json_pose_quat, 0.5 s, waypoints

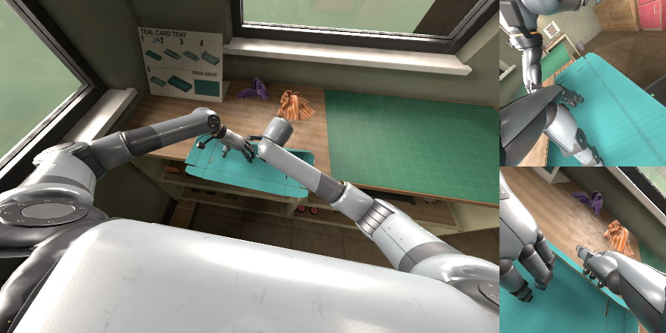R 536 0 833, -16 0 -99, 99 -2 -16, 0, tips 67 95 80, 27 81 105, 6 86 111, -16 77 105. L 496 133 816, -2 -4 -100, -3 100 -4, 96, tips 17 14 122, 29 -106 123, 6 -110 124, -18 -107 121. Base. Head 10 60. Camera 112 11 1422, 49 9 -87, 17 -98 0
{"right": {"position": [0.536, 0.000, 0.833], "rotation": [0.055, -0.713, -0.696, 0.057], "gripper": 0.000, "thumb": [0.067, 0.095, 0.080], "index": [0.027, 0.081, 0.105], "middle": [0.006, 0.086, 0.111], "ring": [-0.016, 0.077, 0.105]}, "left": {"position": [0.496, 0.133, 0.816], "rotation": [0.010, 0.016, -1.000, 0.018], "gripper": 0.096, "thumb": [0.017, 0.014, 0.122], "index": [0.029, -0.106, 0.123], "middle": [0.006, -0.110, 0.124], "ring": [-0.018, -0.107, 0.121]}, "base": [0.000, 0.000, 0.000], "head": [0.175, 1.048]}

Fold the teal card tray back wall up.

{"right": {"position": [0.542, 0.000, 0.829], "rotation": [0.063, -0.713, -0.695, 0.062], "middle": [0.006, 0.077, 0.111], "ring": [-0.016, 0.078, 0.106]}, "left": {"position": [0.495, 0.136, 0.801], "rotation": [0.020, 0.018, -1.000, 0.004], "gripper": 0.090, "thumb": [0.016, 0.003, 0.124], "middle": [0.006, -0.097, 0.127]}, "head": [0.172, 1.046]}
